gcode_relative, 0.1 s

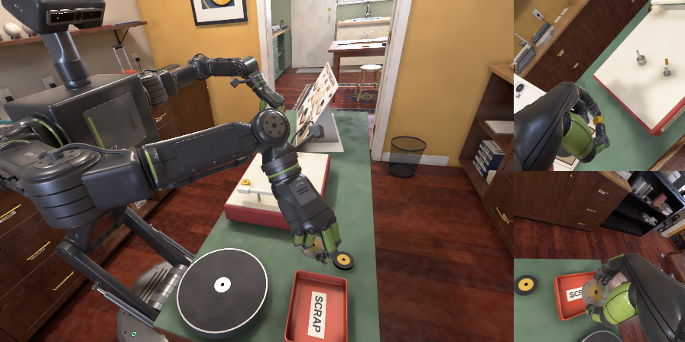R 649 -156 996, -1 0 -100, 79 -61 -1, 41, tips 15 20 124, 23 77 125, 6 75 125, -10 42 56, -22 42 51. L 422 376 992, 0 -1 -100, -97 26 0, 4, tips 17 -33 106, 18 -60 108, 6 -44 65, -10 -42 58, -22 -41 52. Base. Camera 691 -486 1377, -32 77 -55, 94 32 -9

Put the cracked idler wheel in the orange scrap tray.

T1 G91 G1 X5.0 Y-10.6 Z-19.4 A0.0 B0.1 C-1.9 S26.1
T2 G91 G1 X0.0 Y0.0 Z0.0 A0.0 B0.0 C0.0 S0.2
